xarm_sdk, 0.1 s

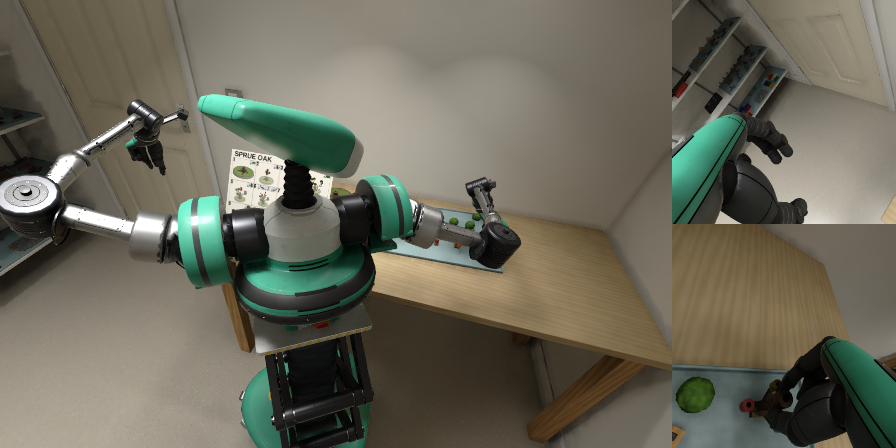R 145 -711 69, 0 0 -100, -87 -49 0, 4, tips 15 33 124, 16 61 125, 7 43 72, -10 40 64, -21 39 58. L 475 368 331, 0 1 -100, -85 -53 0, 45, tips 15 -16 124, 24 -76 125, 6 -77 125, -10 -40 66, -21 -39 59. Base. Camera -513 91 835, 74 -23 -63, -28 -96 3
right.set_servo_cartesian([145.4, -711.2, 68.6, -180.0, 0.0, -60.4])
right.set_gripper_position(40)
right.move_thumb(15.2, 32.8, 124.0)
right.move_index(15.6, 61.3, 125.1)
right.move_middle(6.6, 43.4, 72.3)
right.move_ring(-9.8, 40.2, 63.9)
right.move_little(-21.3, 39.1, 57.7)
left.set_servo_cartesian([475.0, 368.3, 331.1, -179.9, 0.3, -58.0])
left.set_gripper_position(402)
left.move_thumb(15.3, -16.4, 124.1)
left.move_index(23.8, -76.4, 125.0)
left.move_middle(6.3, -77.0, 125.1)
left.move_ring(-10.2, -40.3, 66.0)
left.move_little(-21.2, -38.7, 59.3)
base.move(0.0, 0.0, 0.0)

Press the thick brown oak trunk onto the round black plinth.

right.set_servo_cartesian([145.5, -711.2, 71.3, -179.9, -0.1, -60.4])
right.set_gripper_position(0)
right.move_thumb(16.0, 43.0, 121.5)
right.move_index(17.4, 51.2, 122.4)
right.move_middle(6.6, 43.4, 69.3)
right.move_ring(-9.8, 40.2, 60.9)
right.move_little(-20.1, 39.1, 55.7)
left.set_servo_cartesian([475.1, 368.5, 331.0, -179.9, 0.3, -58.0])
left.set_gripper_position(403)
left.move_thumb(15.3, -15.9, 123.8)
left.move_index(23.8, -76.1, 125.0)
left.move_ring(-10.2, -40.3, 66.1)
left.move_little(-20.9, -38.8, 59.3)
base.move(0.1, -0.1, 0.0)
